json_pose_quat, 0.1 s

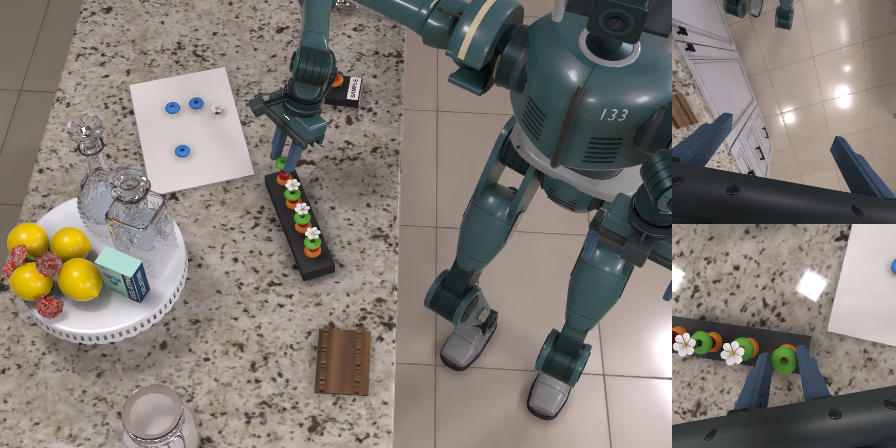R 381 -425 104, 33 -10 -94, -29 -96 0, 29. L 434 207 353, 0 0 -100, 0 100 0, 110. Base. Camera 1266 259 1526, -48 -31 -83, -55 84 0
{"right": {"position": [0.381, -0.425, 0.104], "rotation": [0.026, 0.974, -0.143, 0.172], "gripper": 0.029}, "left": {"position": [0.434, 0.207, 0.353], "rotation": [0.000, 0.000, 1.000, 0.000], "gripper": 0.110}, "base": [0.000, 0.000, 0.000]}

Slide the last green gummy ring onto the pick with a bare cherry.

{"right": {"position": [0.381, -0.425, 0.088], "rotation": [0.026, 0.974, -0.143, 0.171], "gripper": 0.020}}
